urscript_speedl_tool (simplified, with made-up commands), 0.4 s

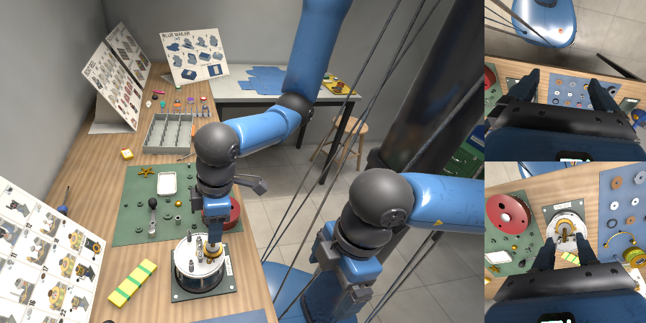R -20 475 369, 0 100 0, 21 0 -98, 42. L 202 453 244, 0 100 0, 21 0 -98, 94. Base. Camera 645, 6 61 79, 100 -9 0

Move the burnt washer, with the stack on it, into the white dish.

right: speedl(in_tool([0.001, 0.000, 0.114, 0.00, 0.00, 0.00]), a=5)
right: rq_move(140)
left: speedl(in_tool([0.000, 0.000, 0.000, 0.00, 0.00, 0.00]), a=5)
left: rq_move(0)
set_base([0.000, 0.000, 0.000])
